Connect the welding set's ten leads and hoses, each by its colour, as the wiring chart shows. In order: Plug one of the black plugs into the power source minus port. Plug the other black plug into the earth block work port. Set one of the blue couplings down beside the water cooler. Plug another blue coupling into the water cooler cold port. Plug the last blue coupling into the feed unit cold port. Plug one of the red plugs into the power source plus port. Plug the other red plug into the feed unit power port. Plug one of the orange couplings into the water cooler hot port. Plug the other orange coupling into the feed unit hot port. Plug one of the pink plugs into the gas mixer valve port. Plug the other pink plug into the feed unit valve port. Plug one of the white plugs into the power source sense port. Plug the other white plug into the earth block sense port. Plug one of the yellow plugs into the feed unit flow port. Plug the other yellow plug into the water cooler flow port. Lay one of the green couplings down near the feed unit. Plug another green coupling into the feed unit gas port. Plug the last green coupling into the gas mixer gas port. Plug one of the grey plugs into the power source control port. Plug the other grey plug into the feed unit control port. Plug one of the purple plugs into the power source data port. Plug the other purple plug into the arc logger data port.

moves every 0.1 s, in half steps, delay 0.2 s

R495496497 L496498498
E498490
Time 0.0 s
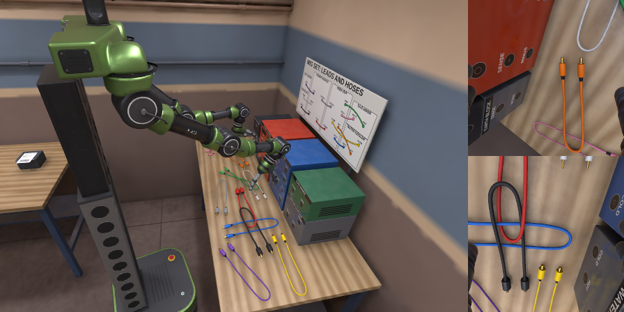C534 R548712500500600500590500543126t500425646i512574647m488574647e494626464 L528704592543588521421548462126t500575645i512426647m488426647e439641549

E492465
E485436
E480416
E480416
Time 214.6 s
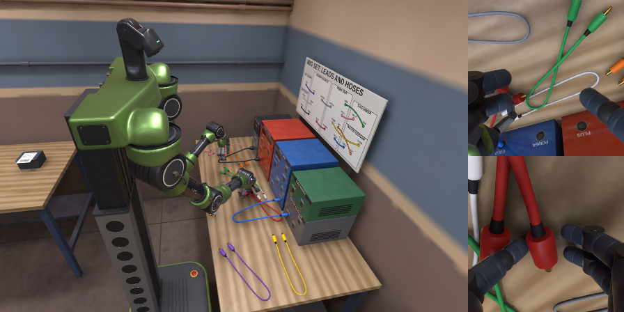C534 R528759533486597518432504427031t500475645i512522646m488524647e481678441 L497718572520598493533500594060t500539637i512462639m488462639e428698499

Ri500505501
hold
Ri500505501
hold
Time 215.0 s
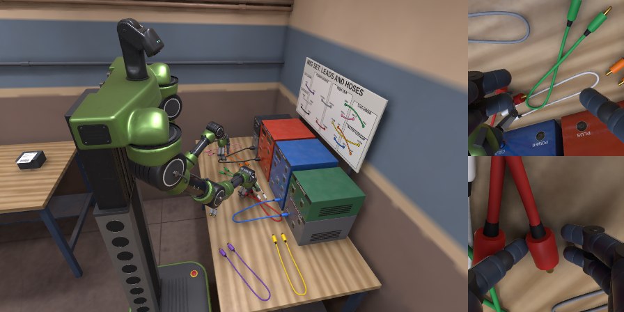C534 R528759533484598515432500427031t500475645i512523646m488524647e481676442 L497718572520598493533500594060t500539637i512462639m488462639e428698499

Ri500503501m500499500
Rt500505500i500496500m500495500
hold
Ri500495500m500495500
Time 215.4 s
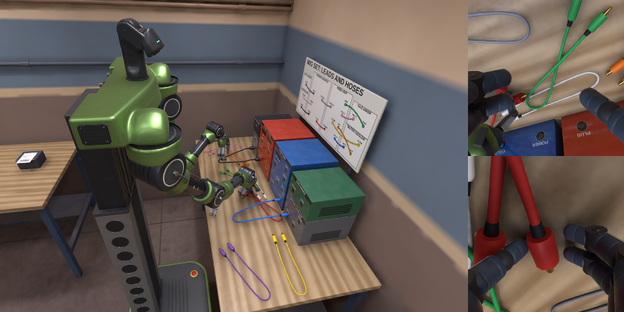C534 R528759532484598515432500427032t500475645i512524646m488523647e481676442 L497718572520598493533500594060t500539637i512462639m488462639e428698499

Rt500499500i500495500m500495500
Rt500499500i500495500m500499500
Ri500495500
Ri500495500
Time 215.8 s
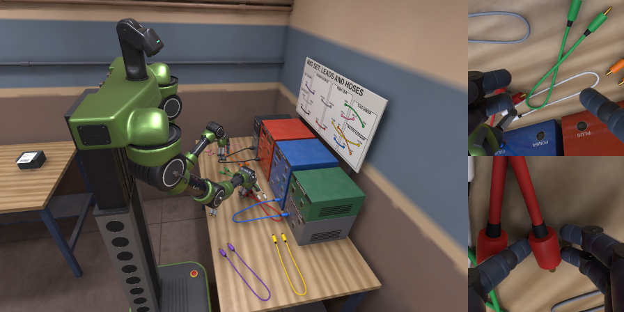C534 R528759532484598515432500427025t500477646i512520646m488519647e481676442 L497718572520598493533500594060t500539637i512462639m488462639e428698499

Ri500495500
Ri500495500
Rt500506498i500496498m500495498
Rt500516494i500489495m500487495
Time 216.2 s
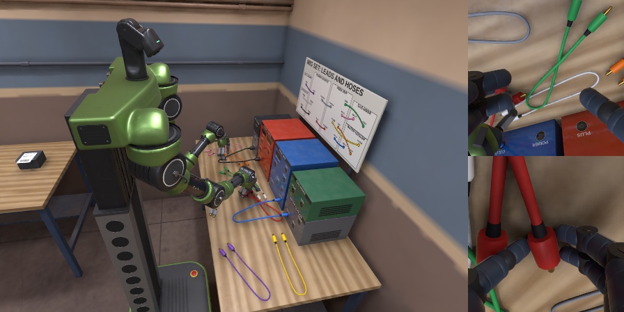C534 R528759532484598515432500427024t500477646i512516647m488520647e481676442 L497718572520598493533500594060t500539637i512462639m488462639e428698499

Rt500526489i500482492m500480492
Rt500526487i500480491m500479491
Rt500522491i500482493m500481493
Rt500516494i500486495m500485495
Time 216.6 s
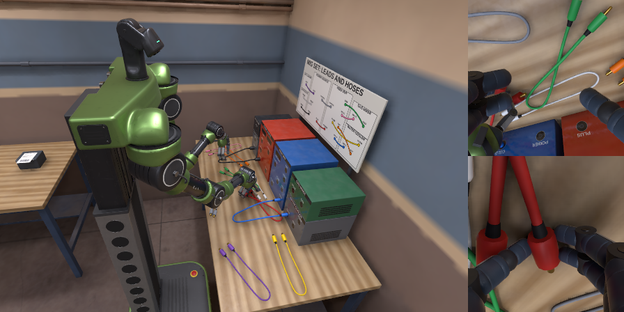C534 R528759532484598515432500427019t500480644i512515646m488518646e481676442 L497718572520598493533500594060t500539637i512462639m488462639e428698499

hold
Ri500485494
R498498498
R498494500
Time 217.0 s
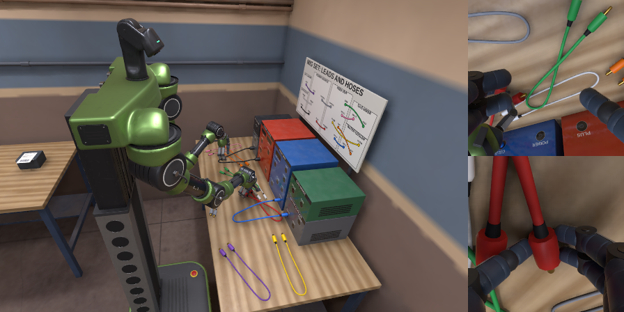C534 R528759532484598515432500427020t500480644i512516646m488518646e481676442 L497718572520598493533500594060t500539637i512462639m488462639e428698499

R496486502504502502500
R494474506508504508500
R490462509513506511500
R489448513517506517500
R487440515519506519500t500518493i500483494m500483494
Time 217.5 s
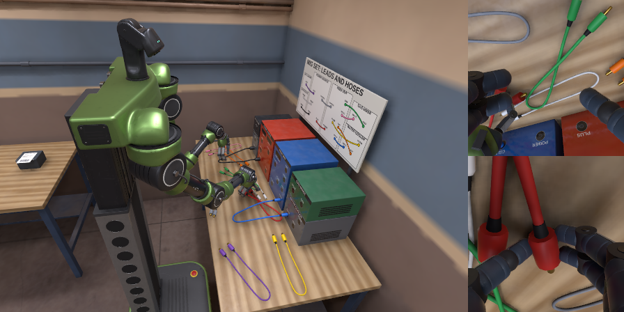C534 R527756534481596519430500428020t500480644i512516646m488518646e481678440 L497718572520598493533500594060t500539637i512462639m488462639e428698499

R487432517521508521500t500521491i500481492m500481492
R487426519523508521500t500523490i500479491m500479491
R487420521523508523500t500524489
R485414523523508523500m500479491
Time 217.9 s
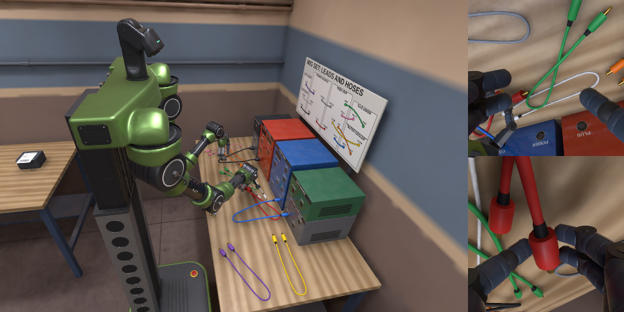C534 R525746537472591530428500431019t500480644i512516646m488518646e480680437 L497718572520598493533500594060t500539637i512462639m488462639e428698499

R485408525523508523500
R485402525525508521500
R485400525525508521500
R485398525525508521500
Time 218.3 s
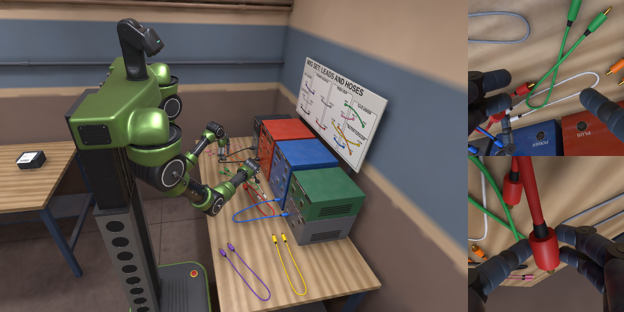C534 R523732541463583543424500435019t500480644i512516646m488518646e480681435 L497718572520598493533500594060t500539637i512462639m488462639e428698499

R485398523523508519500
R487398523523506519500
R489396519523506517500
R493394516521506517500
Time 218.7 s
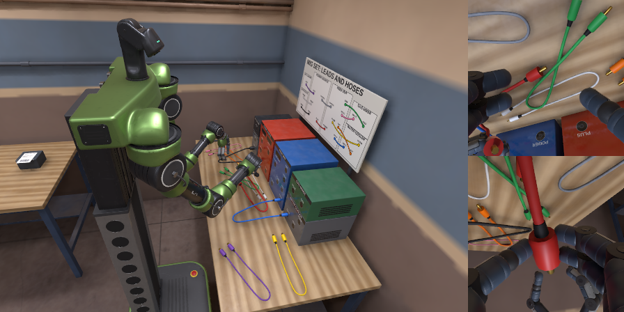C534 R521715546457572555422500438019t500481644i512516646m488518646e480682434 L497718572520598493533500594060t500539637i512462639m488462639e428698499

R497394512521506515500
R499392510519506515500
R500392506519504513500
R502392504517504513500t500523490i500478490
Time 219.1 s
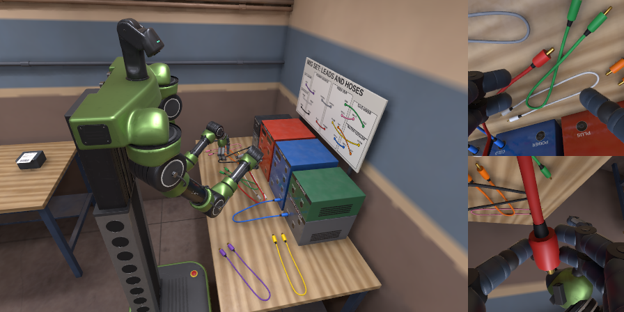C534 R520699549453561564419500441019t500481644i512516646m488518646e481681434 L497718572520598493533500594060t500539637i512462639m488462639e428698499

R506392502517504511500
R506390502517504511500
R508392500517504511500
R506392498515504511500
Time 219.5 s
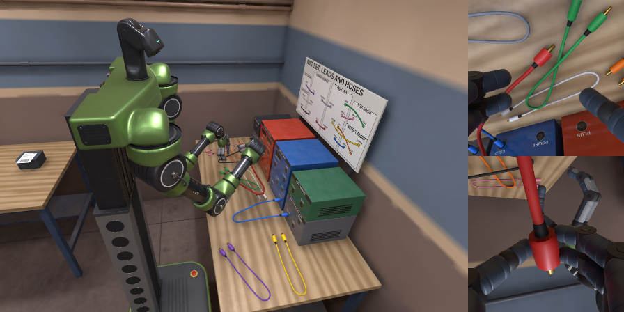C534 R521681550451551571418501443019t500480644i512516646m488518646e483680435 L497718572520598493533500594060t500539637i512462639m488462639e428698499

R508392498515504511500
R508392498517506511500
R510394495517506509500
R512394493517506509500
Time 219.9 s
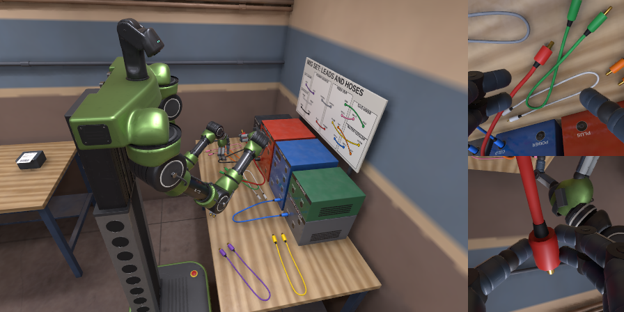C534 R523664550450542576416500445019t500480644i512516646m488518646e486677437 L497718572520598493533500594060t500539637i512462639m488462639e428698499

R516394493515506509500
R516394491515506509500
R518394491512506507500
R517394489514508507500
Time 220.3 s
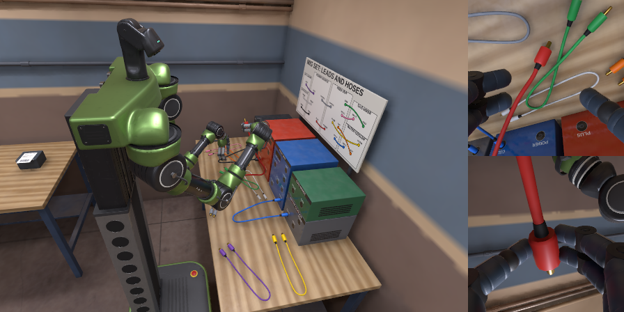C534 R525648550451533581414500448019t500480644i512516646m488517646e490674439 L497718572520598493533500594060t500539637i512462639m488462639e428698499

R519394489514508507500
R519394487514508507500
R519392487514510507500
R519394489514512507500
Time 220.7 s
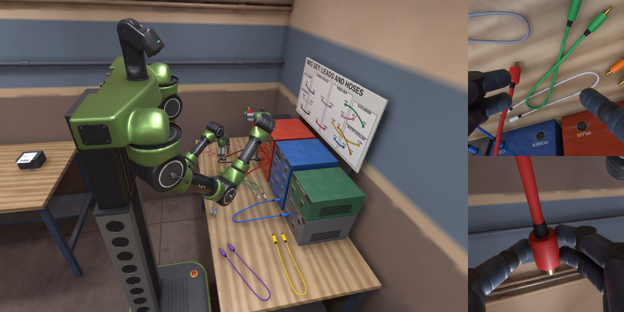C534 R528631549454525585412500452019t500480644i512516646m488517646e494670441 L497718572520598493533500594060t500539637i512462639m488462639e428698499

R517392489514514507500
R515394487514518507500
R513398485512526505500
R511406483512530503500
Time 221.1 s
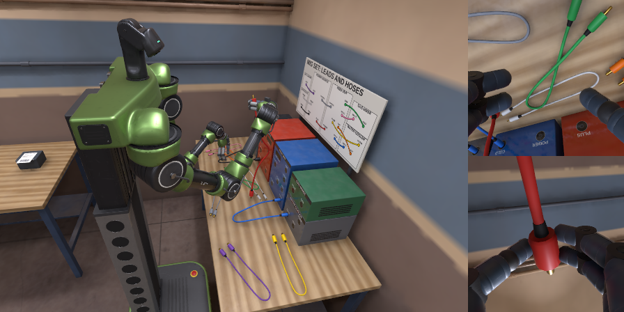C534 R532614548459516590409500459019t500480644i512516646m488517646e497665444 L497718572520598493533500594060t500539637i512462639m488462639e428698499

R509418483510532503500
R507432486510530503500
R505450488508524502500
R502466492508516502500t500522491i500478489
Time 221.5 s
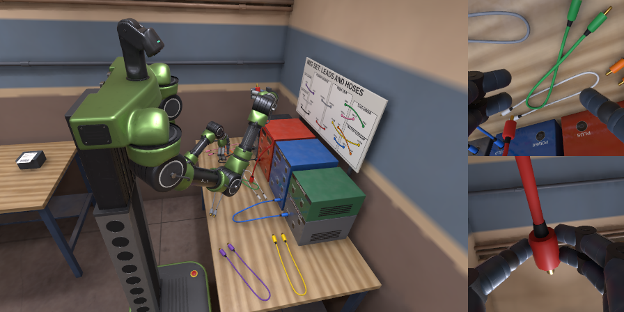C534 R534600546474510596403500474019t500480644i512515646m488517646e497663447 L497718572520598493533500594060t500539637i512462639m488462639e428698499

hold
R498490496
hold
hold
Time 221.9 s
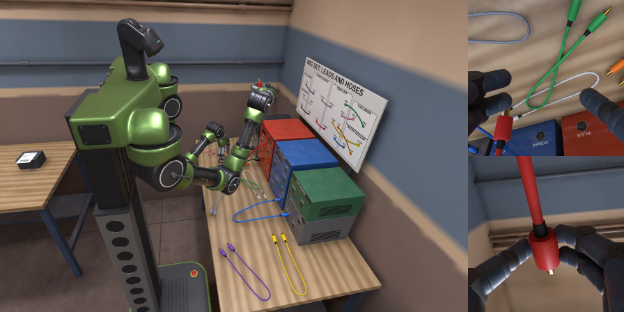C534 R535596545481507598402500481019t500480644i512515646m488517646e496662448 L497718572520598493533500594060t500539637i512462639m488462639e428698499

hold
hold
hold
hold
